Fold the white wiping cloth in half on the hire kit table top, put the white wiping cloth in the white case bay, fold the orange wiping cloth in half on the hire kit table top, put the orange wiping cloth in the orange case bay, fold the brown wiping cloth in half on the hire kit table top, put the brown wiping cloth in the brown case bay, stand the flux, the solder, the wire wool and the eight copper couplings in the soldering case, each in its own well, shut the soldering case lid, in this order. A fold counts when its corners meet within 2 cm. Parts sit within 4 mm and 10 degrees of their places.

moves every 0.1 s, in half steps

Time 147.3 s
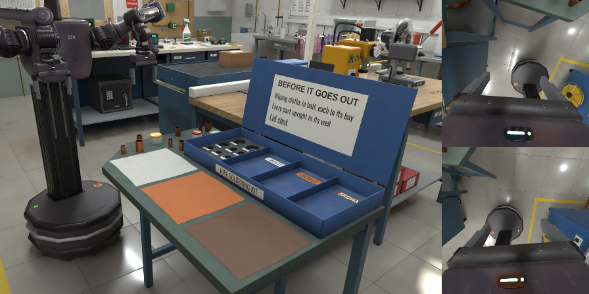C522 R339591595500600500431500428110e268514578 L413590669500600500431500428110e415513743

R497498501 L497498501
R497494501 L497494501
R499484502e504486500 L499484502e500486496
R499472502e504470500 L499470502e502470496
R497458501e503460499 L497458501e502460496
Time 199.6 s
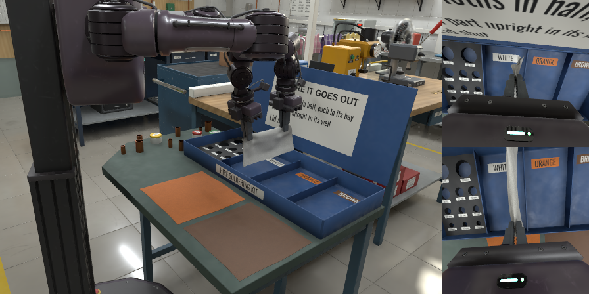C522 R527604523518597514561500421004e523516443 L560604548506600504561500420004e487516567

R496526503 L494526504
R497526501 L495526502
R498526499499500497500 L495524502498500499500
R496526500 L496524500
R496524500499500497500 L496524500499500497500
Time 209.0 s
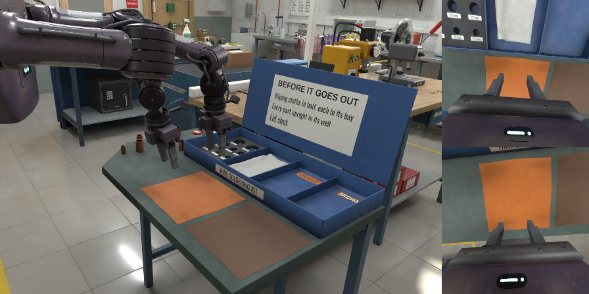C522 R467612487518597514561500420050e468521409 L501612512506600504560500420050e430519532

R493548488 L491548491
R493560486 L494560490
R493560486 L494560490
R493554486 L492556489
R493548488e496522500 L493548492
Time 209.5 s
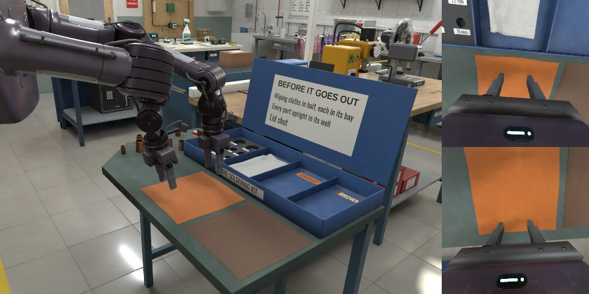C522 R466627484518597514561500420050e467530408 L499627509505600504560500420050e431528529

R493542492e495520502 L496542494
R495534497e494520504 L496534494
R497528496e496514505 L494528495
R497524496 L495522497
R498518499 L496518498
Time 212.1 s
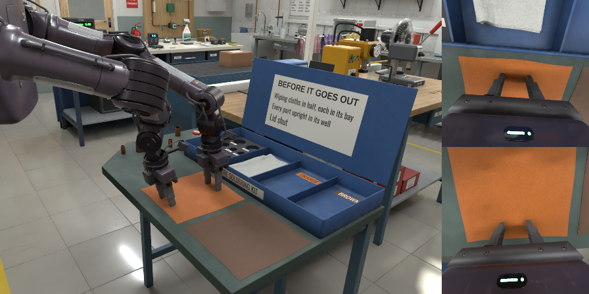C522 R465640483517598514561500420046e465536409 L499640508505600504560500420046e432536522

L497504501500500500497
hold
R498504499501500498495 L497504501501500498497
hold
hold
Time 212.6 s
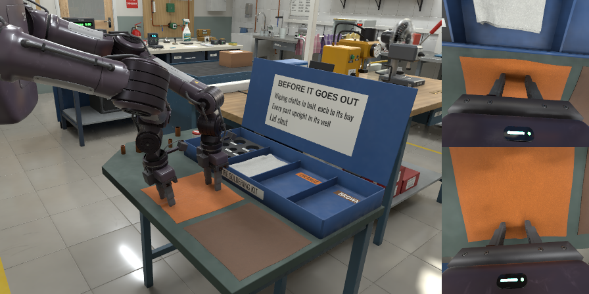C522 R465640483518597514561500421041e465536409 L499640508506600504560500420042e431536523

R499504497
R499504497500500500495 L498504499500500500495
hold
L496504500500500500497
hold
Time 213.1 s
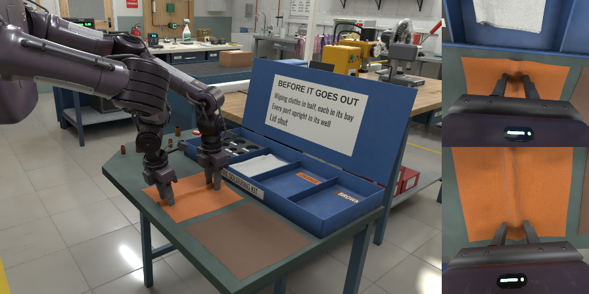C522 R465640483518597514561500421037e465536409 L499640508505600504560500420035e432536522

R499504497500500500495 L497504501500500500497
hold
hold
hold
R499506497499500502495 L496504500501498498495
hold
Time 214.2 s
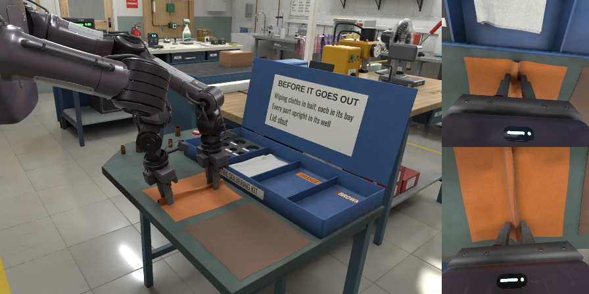C522 R465640483518597514561500421023e465536409 L499640508506600504561500421023e431536523

hold
R498504499500500500495 L496504498500500500495
hold
L496506500500500500497
hold
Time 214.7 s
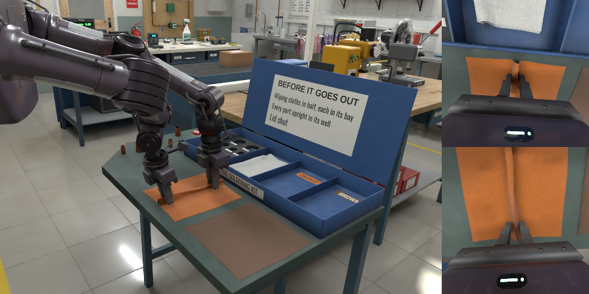C522 R465640483518597514561500421019e465536409 L499640508506600504561500421017e431536523

R499506497500500500495 L496504500500500500497
hold
R499504497
hold
R499504497500500500495 L498506499500500500495
hold
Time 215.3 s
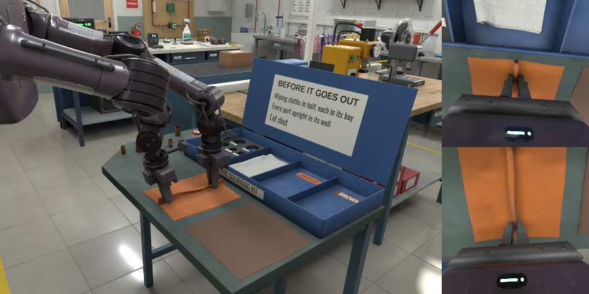C522 R465640483518597514561500421009e465536409 L499640508505600504561500421011e432536522

L496504500
R499506497
R499506497500500500497 L496504500500500500497
R499504497500500500505
L498504499500500500497
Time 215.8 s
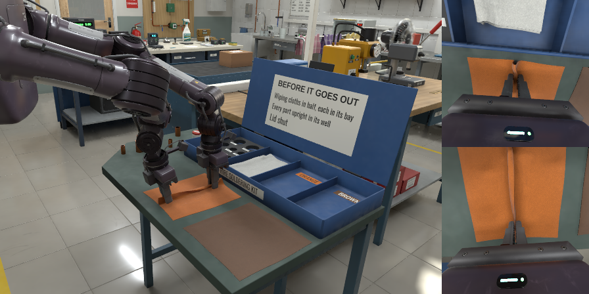C522 R465640483518597514561501421004e465536409 L499640508505600504561500421009e431536523

L498504499500500500504
R499506497500500500495 L496504498500500500490
hold
R499504497
hold
L498506499
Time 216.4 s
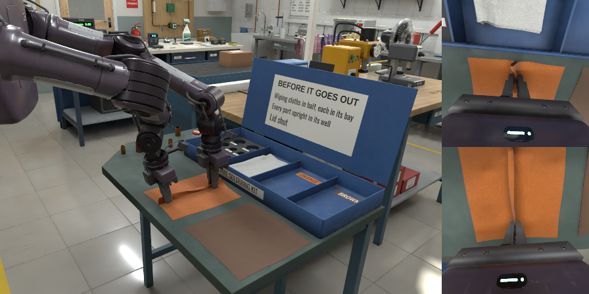C522 R465640483518597514561501421002e465536409 L499640508505600504561500421008e432536522

hold
L496504500
hold
R499506497
hold
hold
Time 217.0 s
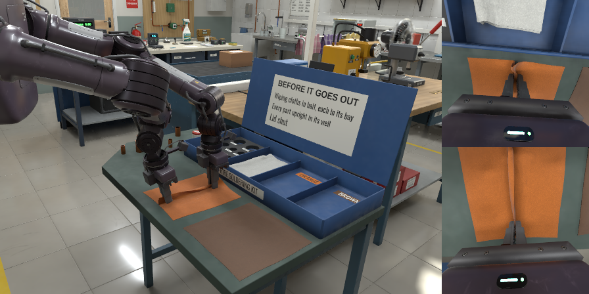C522 R465640483518597514561501421002e465536409 L499640508505600504561500421008e431536523

R499500497 L496498498
R499494497 L496492498
R499484497498502499500 L496482498
R498474499 L497472501501500498500
R498470499 L496468500
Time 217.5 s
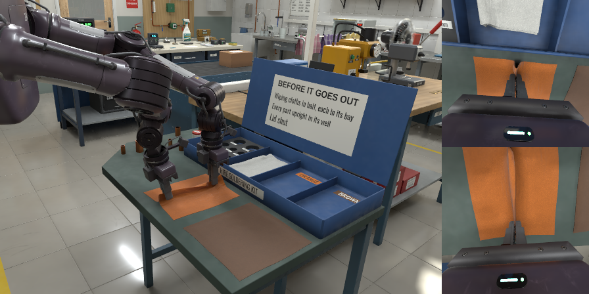C522 R466636483518597513560500420002e465535409 L499636508506600504561500420002e431534525

R497472496 L496468498
R499472497 L499470497
R501472498 L496472498502502501500
R498470499 L496470498
R499470497e504480502 L497468496
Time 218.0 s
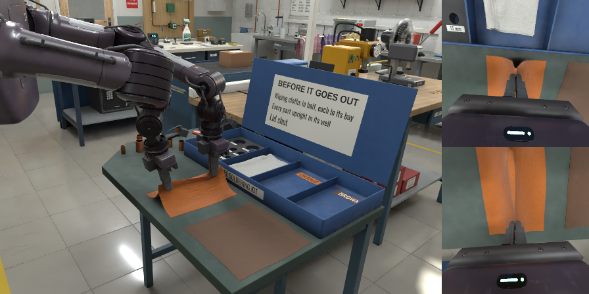C522 R466628483518597513560500420002e467532407 L499628508506600505560500420002e431530528

R499468497 L497468496
R500468496 L497468496
R501468494 L500468496
R501468494 L501468494
R504470491 L502472492
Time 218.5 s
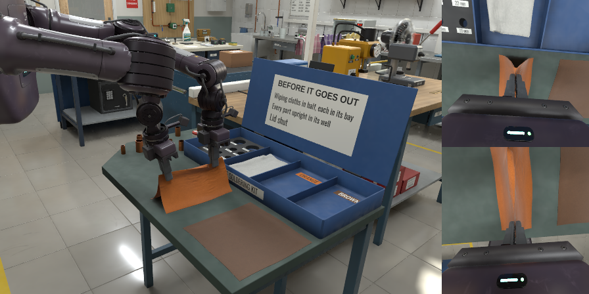C522 R466620482518597513560500420002e468526405 L500620507506600505560500420002e431526530

R504474491 L502476490
R504480491 L503480488
R505484489 L505482489
R507486486 L509484486
R510486483 L511484481
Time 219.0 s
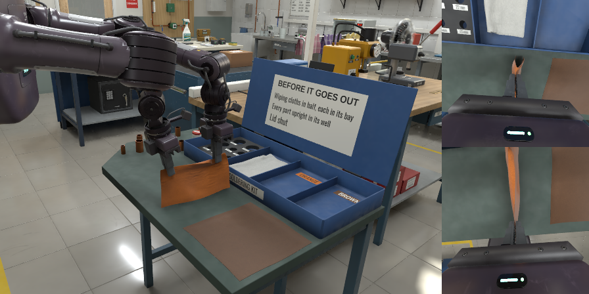C522 R468615479518597513560500420002e469524402 L502615504505600505560500420002e432523527

R513486477 L513484477
R515488474 L514486476e513492462
R515492474 L515490474e513492458
R515494474 L515492474
R513494477 L511494476
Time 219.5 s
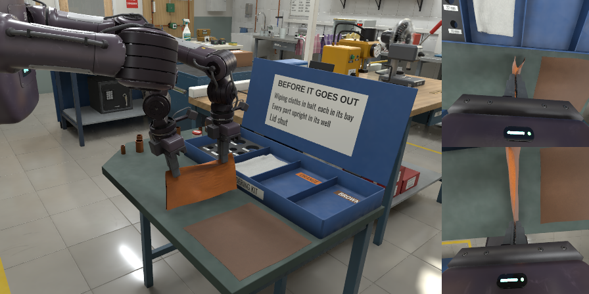C522 R473613472518597513560500420002e470522395 L507612497505600505560500420002e436522519

R510494483 L508496484
R504498491 L502498492
hold
hold
hold
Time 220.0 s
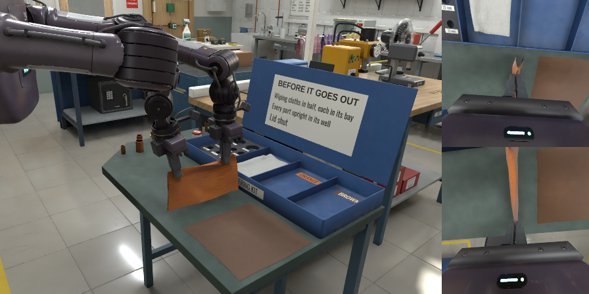C522 R474612471518597513560500420002e471521392 L508612496505600505560501420002e437522515

hold
hold
L496500500
R499498502 L495500502
hold
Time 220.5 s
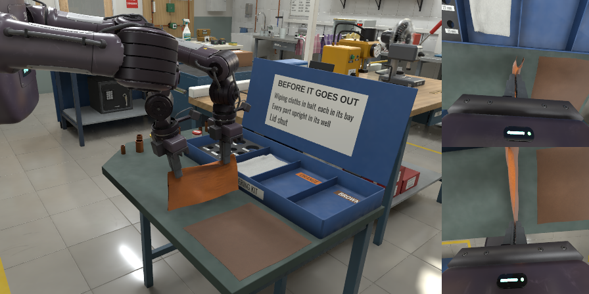C522 R474612471518597513560500420002e471521393 L508612496505600505560501420002e437522516

R497498501
hold
hold
R496504500498500499500 L495502502498498499500
R494508504e499498515 L493508506
R492512507497500496500 L491514509497500496500
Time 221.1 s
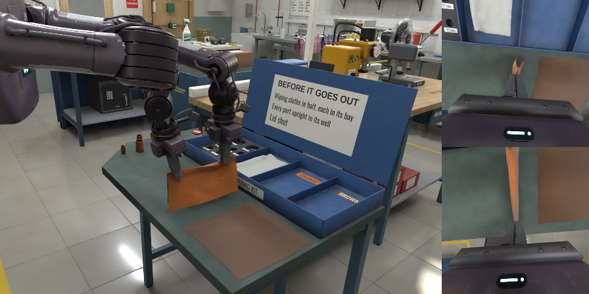C522 R474614472519597512560499420002e470521394 L507614497506600504561499420002e436522517

R491516509497500496500 L490516511495500496500
R488518512497500496500 L488516512494500495500
R487516514495500496500 L486514511495500496500
R487514514495500497500 L487512514495500497500
R487514514495500497500 L486512516495500497500
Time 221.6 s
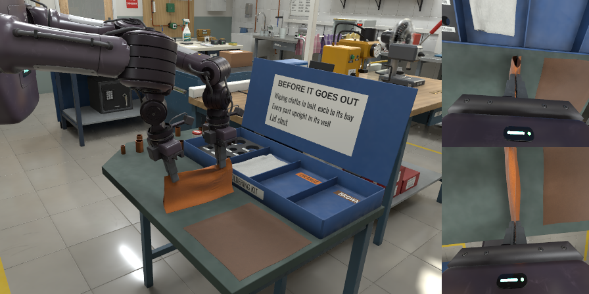C522 R471618476521597508560494420002e469523402 L505618500509600499560493421002e433525526

R487514514495500496500 L486514516495500496500
R487510514495500496500 L484514515495500496500
R487510514497500496500 L485512513
R487512514497500496500 L487510514497500496500
R488514512495500496500 L488512512495500496500
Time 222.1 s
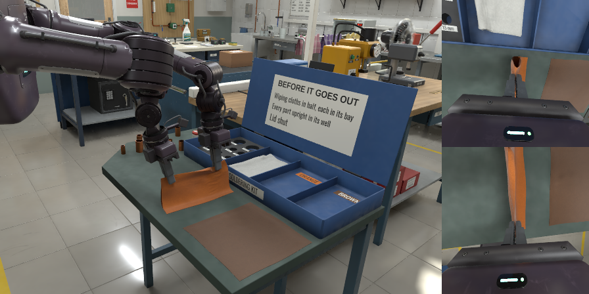C522 R468622480525597505560488421002e467526410 L502622505513599495560488421002e428527534

R488514512495500497500 L488514512495500497500
R488514512495500497500 L488514512495500497500
R489516510497500496500 L488514512495500496500
R489516510497500496500 L488514512495500496500
R488516512495500496500 L488514512
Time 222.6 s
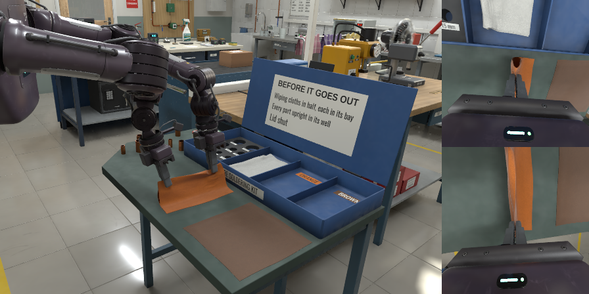C522 R465627483528596501559483421002e464529418 L499627508516598491560483422002e424530540

R488514512 L488516512497500496500
R489514510497500496500 L486518511497500496500
R489514510496500498500 L488516512496500498500
R489514510496500498500 L489512510496500498500
R489514510497500496500 L488514512497498496500e494502508
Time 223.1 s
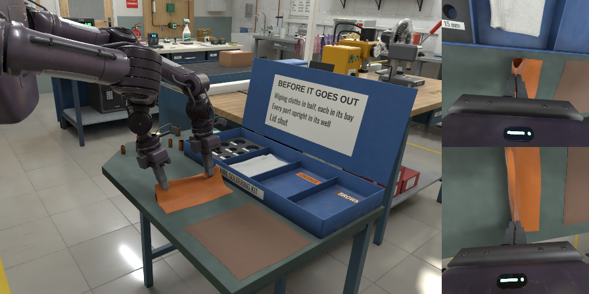C522 R462631487530595497559479422002e459532425 L496632512518598488559479422002e420533544

R488516512 L489516510497500496500e492504507
R488516512499500497500 L488514512497500496500
R488516512496500498500 L487516514
R486516511 L490514513498500499500
R489514510499500497500 L489514510496500498500
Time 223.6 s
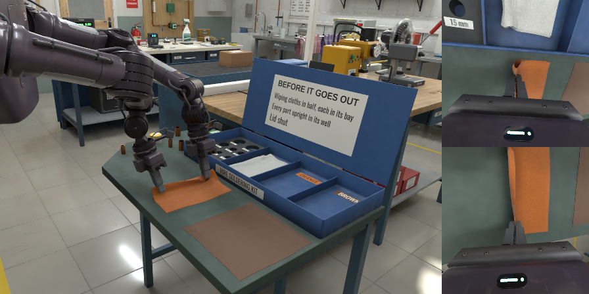C522 R459636491532595495559477422002e454536431 L493636516520597486559477423002e416534547

R492512507 L490510506
R491508505 L491506505
hold
hold
R499498497
hold
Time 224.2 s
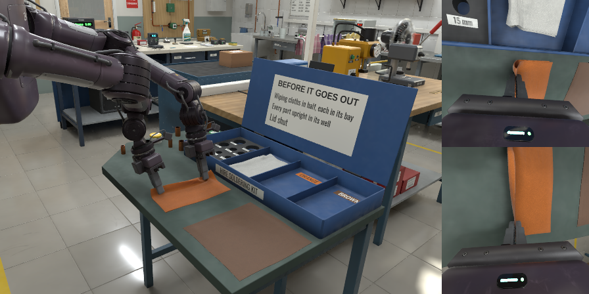C522 R458638492532595495558476422002e452537433 L492638517520597485559476423002e414535549

hold
R499498497498500499500
L499498497
L501498498
hold
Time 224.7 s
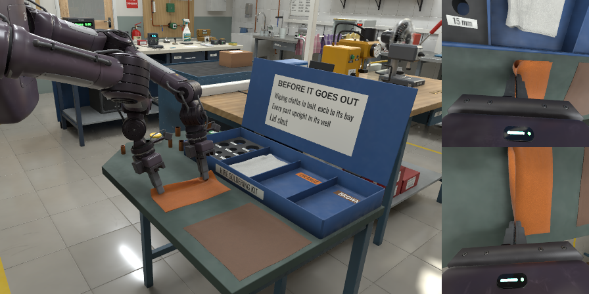C522 R458638492533594494558475423002e452537433 L492638517520597485559476423002e415535548

L499498497
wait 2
R498498499500500500515 L498498499500500500515
R498498499500500500508 L498498499500500500508
L499498502
R499496497502500501510 L498498504500500500514
R498496499 L496496503
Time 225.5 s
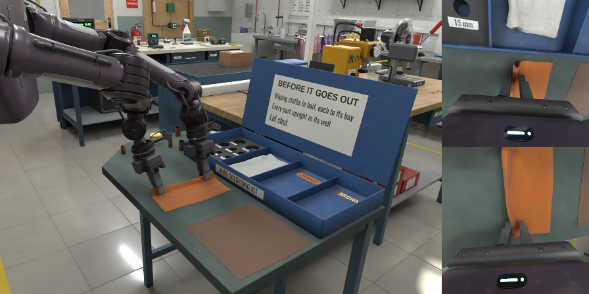C522 R458638493532595495559476423015e452537433 L492638518520597485559476423017e415535548

R498494499500500500509 L496496500501500498506
L496494500
R498494499502500501515 L496494500502500501521
R496494500504500502500 L496494500
R495494502504500502504 L495494502503500504504
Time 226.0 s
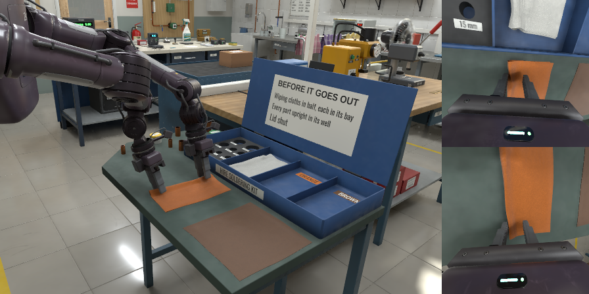C522 R458637493531595496559477422032e452537433 L491637519520597486559476423031e414534549

R497492501505500504500 L496492503506500505500
R498490499506500505500 L497488501506500505500
R496486498508500506500 L496484498508500506500
R496480498510500507500 L496480498510500507500
R498474499512500508500 L496474498514500509500
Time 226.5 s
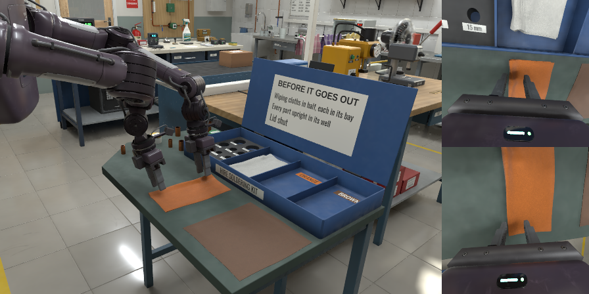C522 R457634494526596502560485421036e457535428 L491634519515599492560485422035e417532547

R498470499514500509500 L496472498515500510500
R498474499513500510500 L496474498512500508500
R498482499509500509500 L496480498507500508500
R498490499 L498488499505500504500
hold
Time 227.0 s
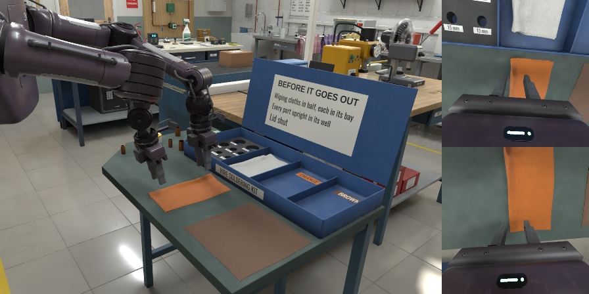C522 R457628494519597511560497420036e461533420 L491628519508600501561496421035e421529543

hold
hold
hold
hold
R500498496
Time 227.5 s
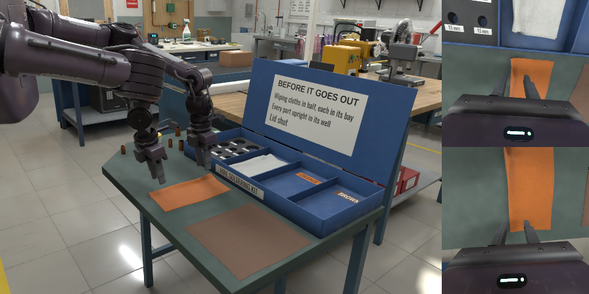C522 R457628494520597511560497420036e461533420 L491628519508600501561496421035e421529543

L497500496
hold
R497498496
L499498497
hold
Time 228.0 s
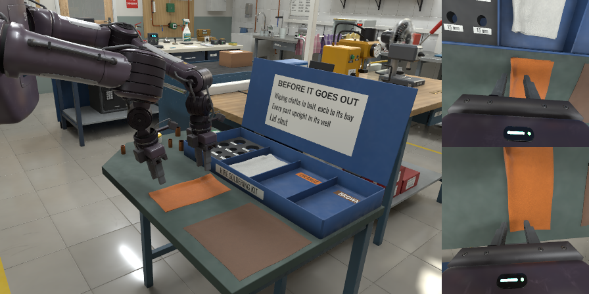C522 R457628494520597511560497420036e462533420 L491629519508600501561496421035e422529543

R499502497 L499500497
R499508497 L499504497
R499512497 L498512499
R499516497 L498516499
R499518497501500498500 L499518497e509506486
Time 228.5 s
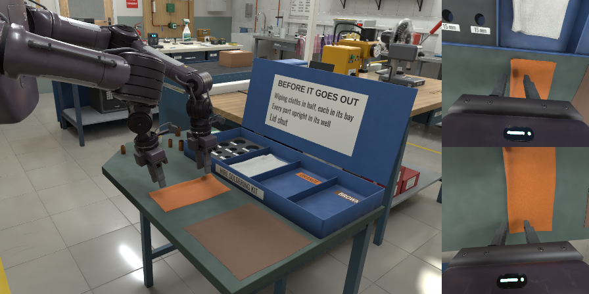C522 R458632494520597511560496420036e461535420 L491632519508600501561496421035e422530542

R497520496 L499520497
R498520495 L499518497500502500500
R498520495 L499520497
R499518497 L499518497
R499516497 L497514496
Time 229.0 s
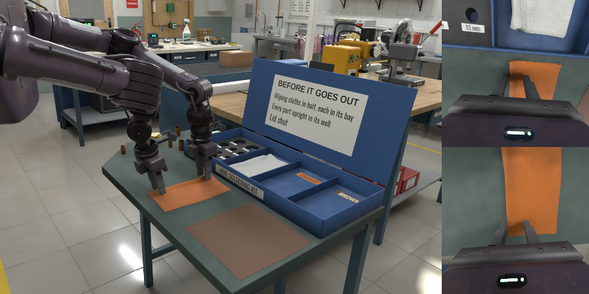C522 R457637493520597511560496420036e460538420 L491638519508600501560496420035e423533540

R499510497 L498506499
R499502497 L498502499
hold
hold
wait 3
L496496498
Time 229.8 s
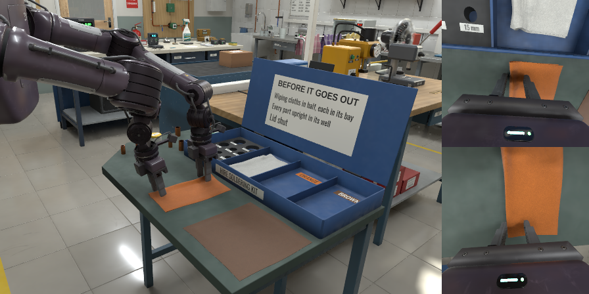C522 R457638493520597511560496420036e460539420 L491638519508600501560496420035e423534539

hold
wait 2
R499500497
L499500497
R499502497 L498502499
R498502499 L498504499
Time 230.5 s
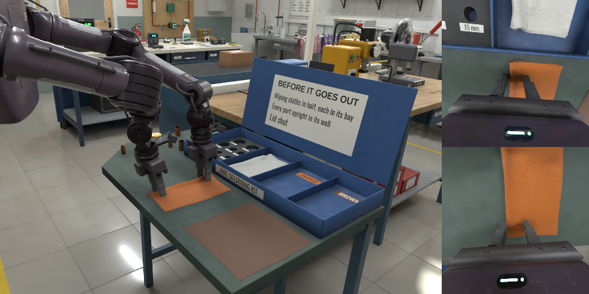C522 R458639493520597511560496420036e460539420 L491639519508600501560496420035e423534539

R498502499
R499502497 L497502496
R499502497
L498500499
hold
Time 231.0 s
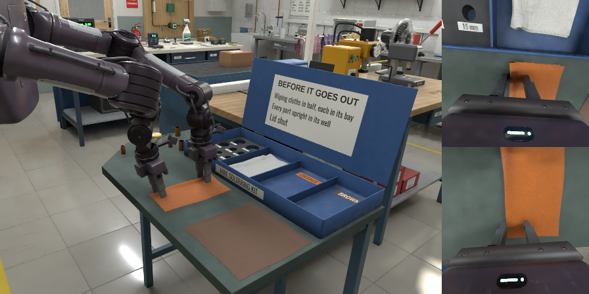C522 R458640493520597511560496420036e459539420 L491640519508600501560496420035e423534539

hold
hold
R499498497500500500496 L497498496502500501496
R502500496 L500500496
R503502495500500500492 L501500494500500500492
R503502493 L501500494
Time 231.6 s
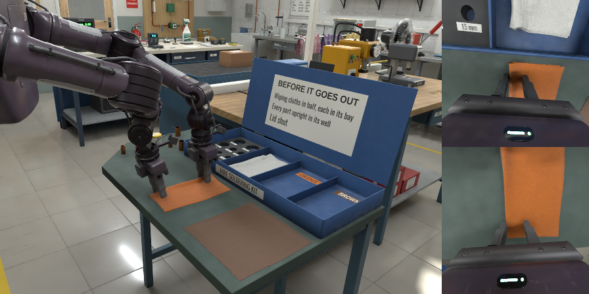C522 R458640493520597511560497420036e459539420 L491640519507600501560497420027e424535538

R503504493500500500490 L501498494501500498497
R503502493501500498496 L501500494
R504502491501500498493 L503502495500500500496
R504502491 L503502495
R504502491498500499496 L500502496500500500496
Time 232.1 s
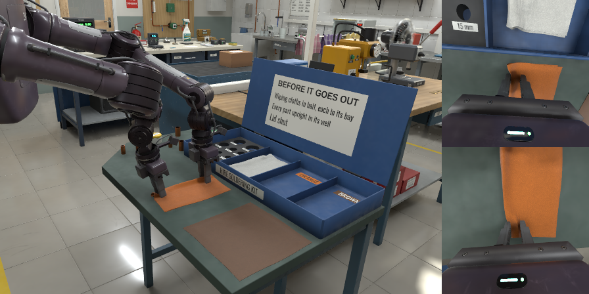C522 R459640492520597512560497420020e460539419 L492640518508600501560497420020e424535537

R504504491 L501502494
R503504493500500500496 L501502494500500500496
R504502491 L501502494
R504502491498500499496 L501502494502500501497
R504504491 L502502492
